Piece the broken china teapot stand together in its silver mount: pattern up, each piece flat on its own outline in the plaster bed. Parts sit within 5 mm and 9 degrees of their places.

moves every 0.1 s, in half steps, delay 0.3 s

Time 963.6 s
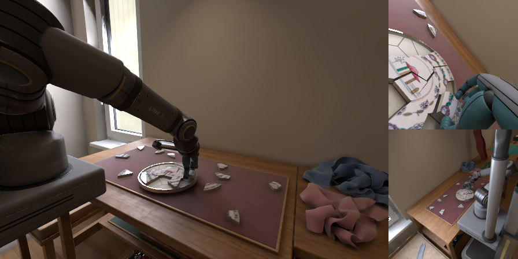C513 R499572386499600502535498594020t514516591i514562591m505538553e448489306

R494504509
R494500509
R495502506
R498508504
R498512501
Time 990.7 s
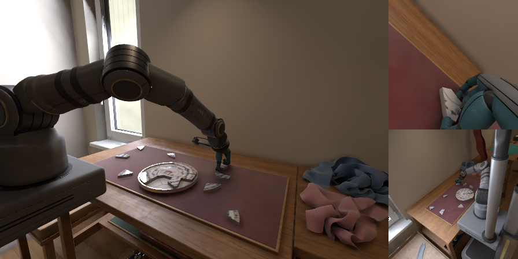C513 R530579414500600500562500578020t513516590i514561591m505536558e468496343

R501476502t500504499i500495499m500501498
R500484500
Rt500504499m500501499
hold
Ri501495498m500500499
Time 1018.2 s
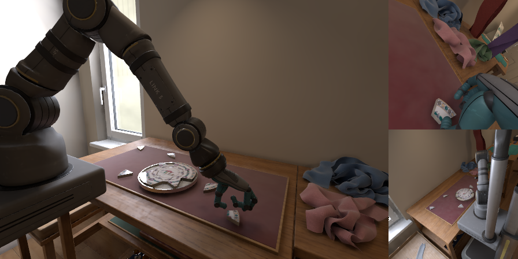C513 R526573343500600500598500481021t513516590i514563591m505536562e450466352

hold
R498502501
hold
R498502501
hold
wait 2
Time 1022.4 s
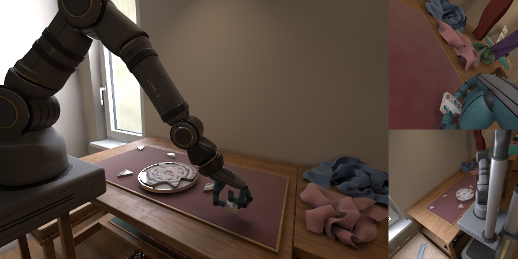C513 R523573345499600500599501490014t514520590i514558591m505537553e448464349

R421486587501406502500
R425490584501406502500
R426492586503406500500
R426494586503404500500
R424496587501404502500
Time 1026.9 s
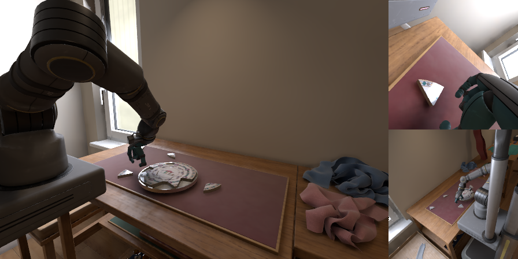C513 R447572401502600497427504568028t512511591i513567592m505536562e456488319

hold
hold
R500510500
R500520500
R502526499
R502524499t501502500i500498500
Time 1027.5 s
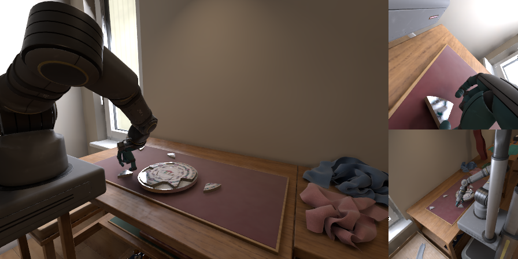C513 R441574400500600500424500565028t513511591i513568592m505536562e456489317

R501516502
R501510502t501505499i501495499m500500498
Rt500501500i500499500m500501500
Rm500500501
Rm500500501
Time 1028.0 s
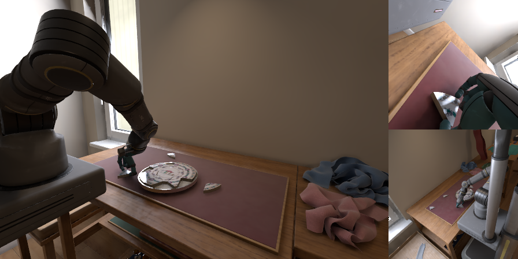C513 R441579400500600500424500565026t513513591i513566592m505536562e458491318

Rt500501500i500497500
Rt500503500i501495499m500500497
Rt500504499i501494498
Rt500502499i500498499m500500497
R500498500i500498500m500500497
R501492502
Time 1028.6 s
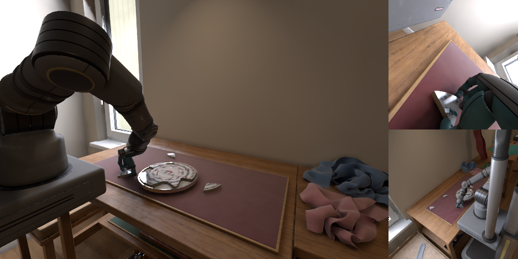C513 R441579400500600500424500565022t513514591i514563591m505537561e458491319

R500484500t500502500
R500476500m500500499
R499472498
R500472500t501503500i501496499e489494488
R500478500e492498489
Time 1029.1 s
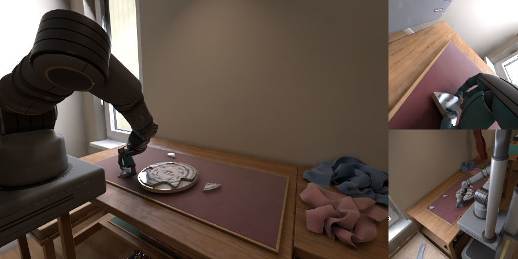C513 R441578400500600500424500565022t513515590i513563592m505537557e458491318

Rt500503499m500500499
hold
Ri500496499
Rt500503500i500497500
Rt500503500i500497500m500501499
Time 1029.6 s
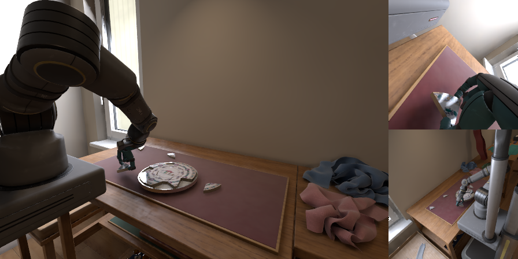C513 R441573399500600500424500565022t514515591i514562592m505537557e456489316

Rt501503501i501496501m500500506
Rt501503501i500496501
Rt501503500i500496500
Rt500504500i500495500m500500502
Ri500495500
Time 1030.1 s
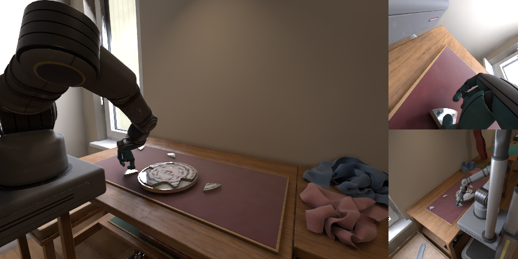C513 R441573399500600500424500565014t514520590i514556591m505537557e456489316

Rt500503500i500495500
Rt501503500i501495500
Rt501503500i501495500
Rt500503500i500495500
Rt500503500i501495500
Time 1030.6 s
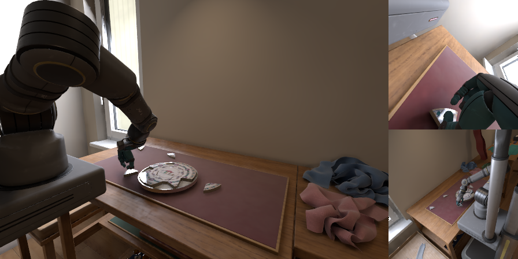C513 R441573399500600500424500565005t514525591i515550592m505536562e456489316

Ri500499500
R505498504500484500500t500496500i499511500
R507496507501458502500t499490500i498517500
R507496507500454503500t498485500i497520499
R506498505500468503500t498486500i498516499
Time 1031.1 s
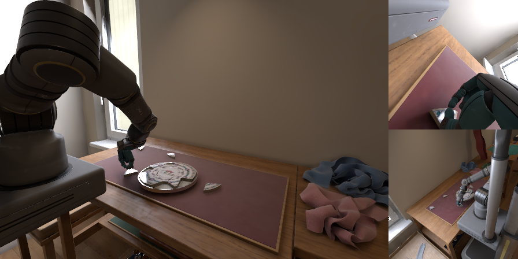C513 R441573399500600500424500565000t515529591i516543592m505536562e456489316

Rt498490500
Rt499495500
Rt500498500
hold
R497504500
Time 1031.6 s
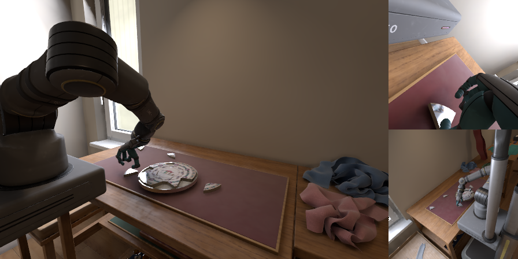C513 R442572400499600500411499546027t513512591i513567591m505536562e460494320

R491512497
R488518496
R492522499
R498524501
R501524502
R501520502
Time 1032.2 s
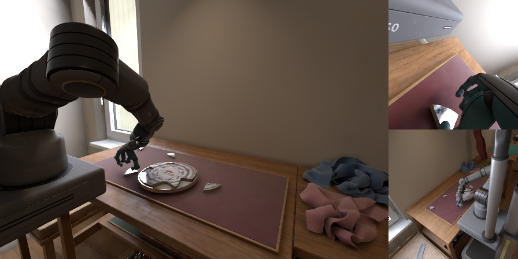C513 R441575400499600500411499546029t513511591i513569591m505536562e460494320

R501512502
R498506504
R496502508
R492502513
R490500517
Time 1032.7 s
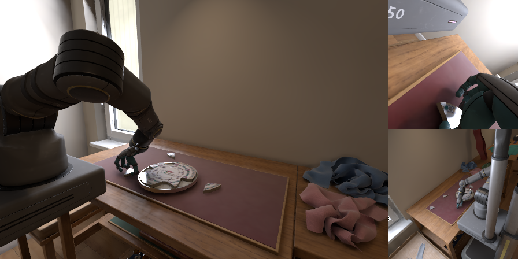C513 R441579400499600500411499546029t513511591i513569591m505536562e462496322

R488500518
R487500519
R489498515
R496494508
R498482501
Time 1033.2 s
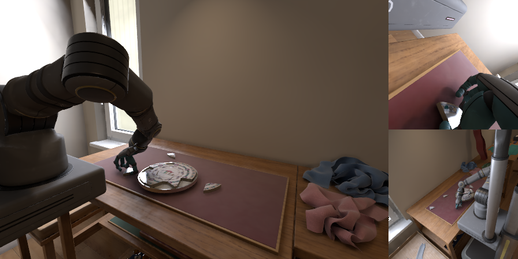C513 R439579403499600500411499546029t513510591i513569591m505536562e463496324

R500466497
R499464498
hold
hold
R501498502
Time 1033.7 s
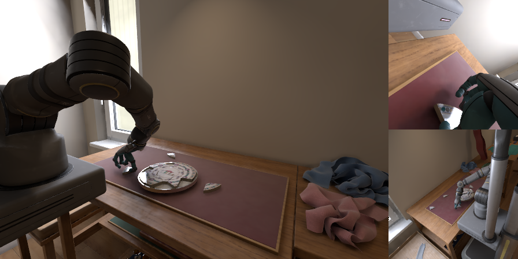C513 R437575404499600500411499546029t513510591i513569591m505536562e462493325

hold
hold
R501490502
R501476502
R503476500499492498500t500499500i500501500
R506486501499480498500
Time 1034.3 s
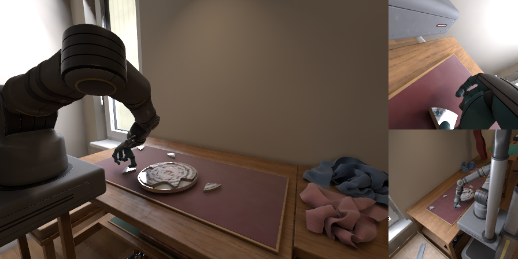C513 R437573404499600500411499546029t513510591i513569591m505536562e462493324

R509500503500464500500
R512506506500448500500e528534544
R515508507500438500500
R516504509499434498500
R515508507499442498500
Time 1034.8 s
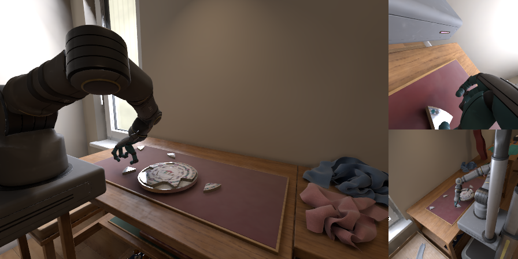C513 R439571404499600500404499528031t513510591i513569591m505536562e464494328

R511518505499454498500
R507520503500470500500
hold
hold
hold
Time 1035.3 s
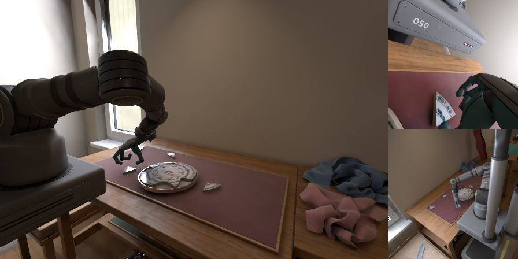C513 R441573405500600499401500489031t513510591i513569591m505536562e468499338

R500502500
R502510499
R502520499
R502524499
R500522500t500502499i500498500
R500516500t500501500
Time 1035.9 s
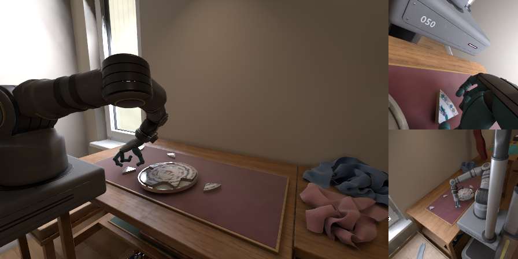C513 R442575405500600500401500486031t513510591i513569591m505536562e469500340

R501510502t500504500i500495500m500500498
Rt500501500i500499500m500500501
Rm500500501
R500500500
Rt501505500i501495500
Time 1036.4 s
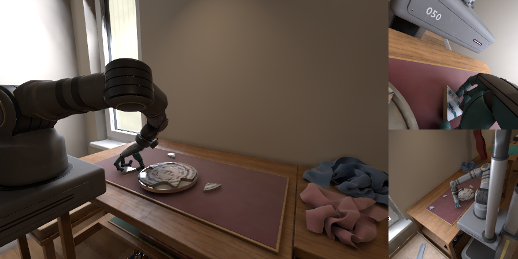C513 R442579405500600500401500486028t513511591i513567591m505536562e469502340

hold
Rt500502500i500498500
Rm500500499
Rt500504499i500496499m500500498
Rt501506498i501494498m500500497
R500496500t501506499m500500497
R500490503i501493499m500500497
R501482502t500506499m500500497
R501474502
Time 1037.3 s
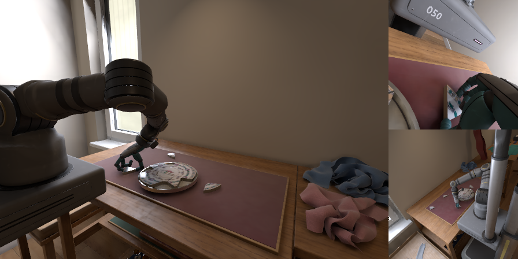C513 R442579405500600500401500486024t513514591i513565591m505537561e469502341

R501472502i501494498m500500497
R501472502
R501480502
R502488499m500500498
hold
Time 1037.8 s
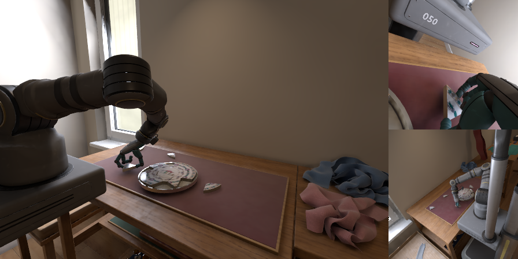C513 R442575406500600500401500486023t513514590i513564592m505537557e469500340

R500498500
Rm500501499
hold
R508494501500508500500
R522486504499524498500e496498476
R539482507500546497500
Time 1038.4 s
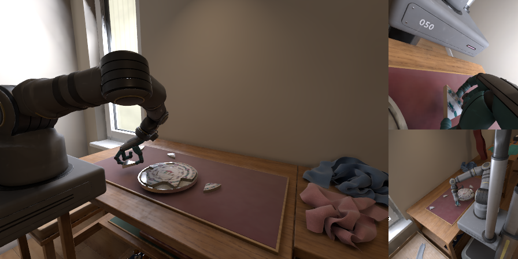C513 R442573406500600500401500486024t513514590i514564591m505537553e468499339

R556488510500564497500
R565494513499578498500
R570496517499584498500
R573496517499586498500
R575498516499586498500
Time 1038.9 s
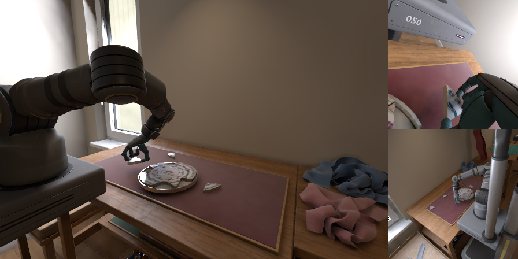C513 R449570407501600499401501515024t513514590i514564591m505538553e467497334

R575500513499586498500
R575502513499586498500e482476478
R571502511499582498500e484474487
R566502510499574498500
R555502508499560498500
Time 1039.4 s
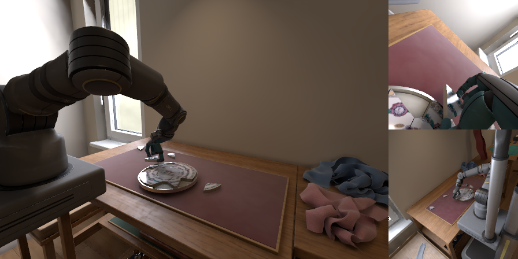C513 R467570410501600497437503577024t513514590i514564591m505538553e462492326

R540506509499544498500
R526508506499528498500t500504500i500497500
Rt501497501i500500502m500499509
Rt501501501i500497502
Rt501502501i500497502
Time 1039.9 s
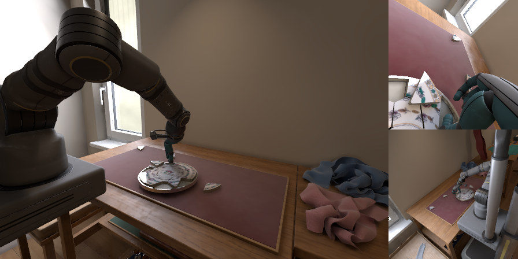C513 R478571412500600495474504596015t513520589i514558590m505538553e460487326

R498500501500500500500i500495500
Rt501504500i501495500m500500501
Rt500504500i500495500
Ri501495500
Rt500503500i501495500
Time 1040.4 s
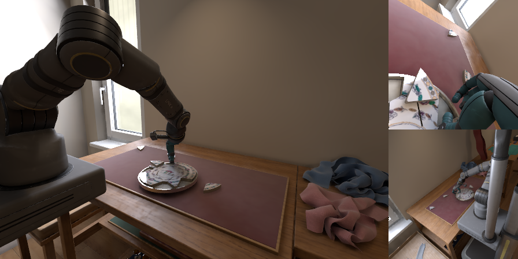C513 R479571412500600495478505597009t515523591i515553592m505536562e460486327

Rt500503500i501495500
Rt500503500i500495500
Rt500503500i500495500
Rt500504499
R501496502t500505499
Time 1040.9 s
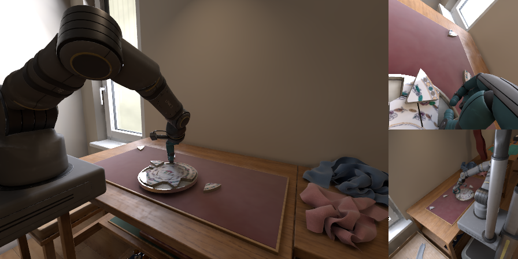C513 R479571412500600495478505597001t515528591i516546592m505536562e460486327

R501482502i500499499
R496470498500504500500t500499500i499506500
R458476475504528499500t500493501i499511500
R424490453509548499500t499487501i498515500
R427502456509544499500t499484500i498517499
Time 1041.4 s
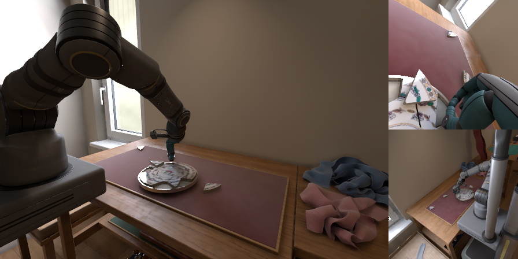C513 R479570412500600495478505597000t515532590i516543592m505536562e460486327

R460504474t498485500i498516499
Rt499489501
Rt498494500
hold
R501502502
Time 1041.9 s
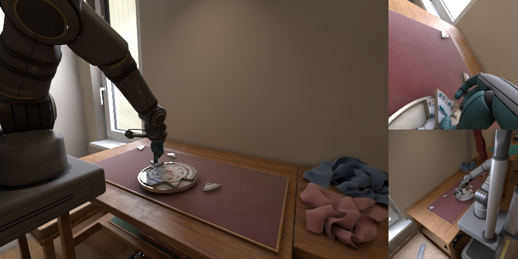C513 R468568406500600500502500600026t513513591i513567591m505536562e448473322

R501510502t501499499
R498518501t501499500
R498522501
R498522501t500502500i500498501
R500516503t500503500i500498500
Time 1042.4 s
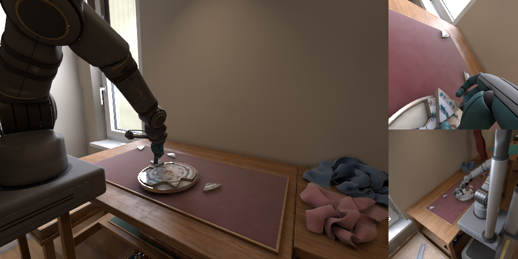C513 R468569406500600500502500600030t512510591i513569591m505536562e448473322

R501510502t500501499
Rt500501500
R500502500
hold
Rt501505500i500495501
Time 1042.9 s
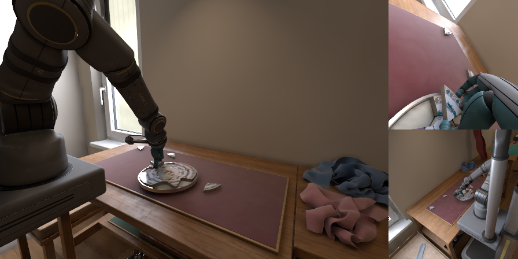C513 R468573406500600500502500600027t513511591i513567591m505536562e451475324

hold
Rt501503500i500498500
Rt500501499i500498499
Rt500503499i501496498m500500497
hold
R501498502t500504499
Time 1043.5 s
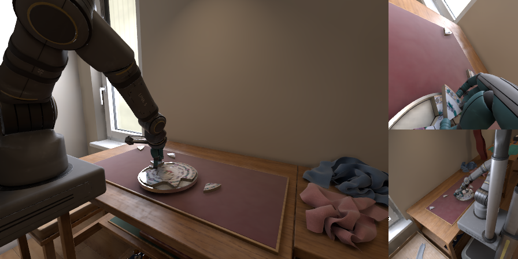C513 R468573406500600500502500600024t513514591i513565592m505536562e451474324

R501492502m500500497
R501488502
R501488502m500500497
R501488502
R500484500
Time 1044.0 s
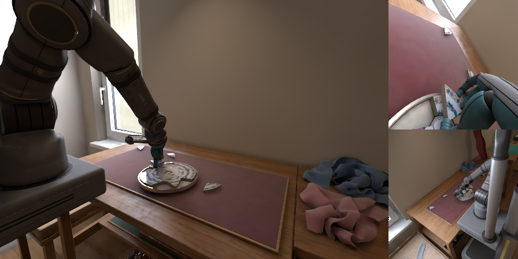C513 R468572406500600500502500600024t513514590i514564591m506536558e450474324

R500482500m500501498
hold
hold
hold
hold
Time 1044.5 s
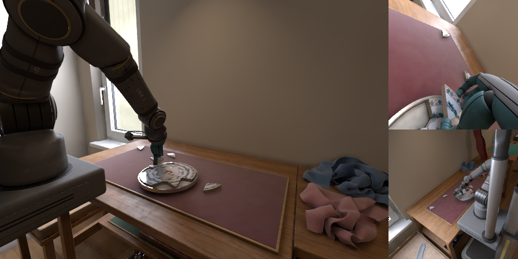C513 R468569406500600500502500600024t513514590i514564591m506537555e449473323

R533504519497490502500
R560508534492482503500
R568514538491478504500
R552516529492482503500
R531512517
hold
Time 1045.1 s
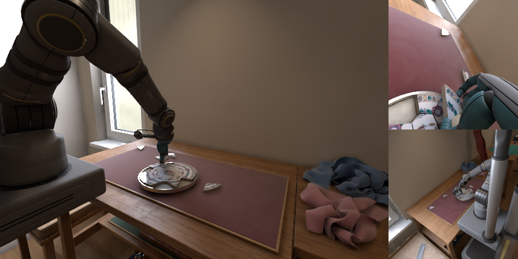C513 R474570409499600497495503600024t513514590i514565591m506537554e453477324

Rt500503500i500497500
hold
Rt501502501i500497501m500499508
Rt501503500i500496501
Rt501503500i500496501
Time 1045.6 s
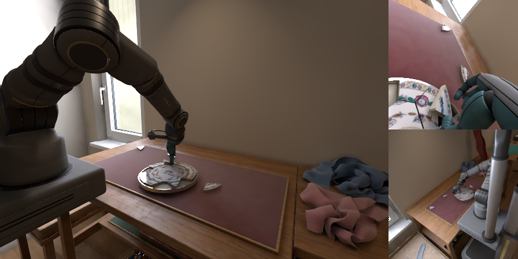C513 R480572412498600495489505599018t513518590i514560590m506537554e459483328

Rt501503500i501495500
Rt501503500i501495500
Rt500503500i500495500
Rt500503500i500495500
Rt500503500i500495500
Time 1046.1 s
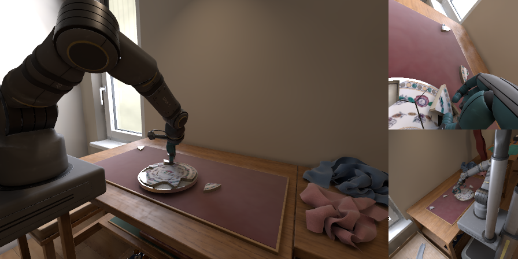C513 R480572412498600495489505599010t514522590i515554591m506536562e459483328

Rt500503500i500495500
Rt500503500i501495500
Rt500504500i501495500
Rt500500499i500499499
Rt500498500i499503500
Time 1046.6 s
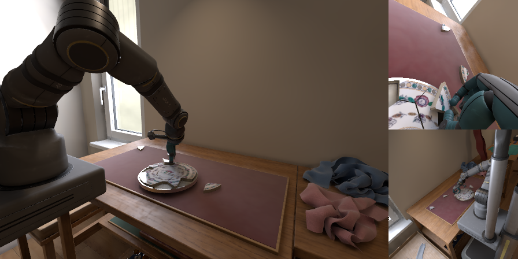C513 R480572412498600495489505599002t514526591i516546592m506536562e459483328

R501496502t499492502i498511501
R500488500t499488501i498518501
R500476500t499488500i498518500
R507468503498508497500t499491499
R520466508493524493500i499506499
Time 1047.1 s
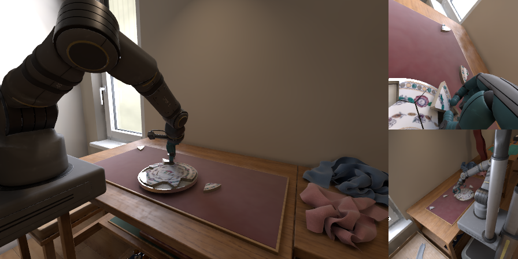C513 R480571412498600495489505599012t514521592i514554592m506536562e458483328

R532474514485544489500
R540488519478564486500
R543496519478578486500
R540496516482586485500
R534490513485588486500
